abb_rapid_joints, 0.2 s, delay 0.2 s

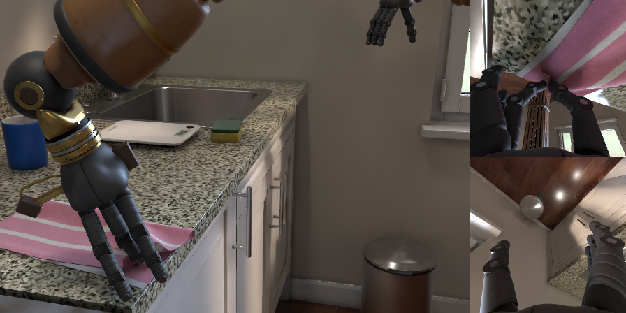R joints 53 0 61 0 -114 -90, 699 -237 1114, 0 0 -100, 0 100 0, 126, tips 0 -75 145, 23 74 147, 0 74 147, -23 74 147. L joints -34 75 46 116 -79 105, 167 745 942, -11 -39 -91, 95 -31 2, 0, tips 0 9 145, 23 -77 145, 0 -8 147, -23 -77 145. Torso joints 915. Camera -432 949 1263, 82 -48 -30, -50 -86 0
T_ROB_R: MoveAbsJ [52.8,0.0,61.4,-0.1,-114.3,-90.0], vmax, fine, tool0;
T_ROB_R: g_MoveTo 126.1;
T_ROB_R: Set_thumb [0.0,-75.3,145.1];
T_ROB_R: Set_index [23.0,73.6,146.7];
T_ROB_R: Set_middle [0.0,73.6,146.7];
T_ROB_R: Set_ring [-23.0,73.6,146.7];
T_ROB_L: MoveAbsJ [-34.5,75.5,45.8,115.6,-79.3,104.5], vmax, fine, tool0;
T_ROB_L: g_MoveTo 0.0;
T_ROB_L: Set_thumb [0.0,8.8,145.3];
T_ROB_L: Set_index [23.0,-77.5,145.0];
T_ROB_L: Set_middle [0.0,-7.9,146.8];
T_ROB_L: Set_ring [-23.0,-77.5,145.0];
Set_torso [915.1];

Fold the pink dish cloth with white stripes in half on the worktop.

T_ROB_R: MoveAbsJ [52.8,0.0,61.4,0.0,-114.2,-90.0], vmax, fine, tool0;
T_ROB_L: MoveAbsJ [-37.3,77.8,45.5,119.4,-79.4,103.5], vmax, fine, tool0;
T_ROB_L: Set_thumb [0.0,-5.4,138.6];
T_ROB_L: Set_index [23.0,-77.8,144.7];
T_ROB_L: Set_middle [0.0,13.1,136.2];
T_ROB_L: Set_ring [-23.0,-77.8,144.7];
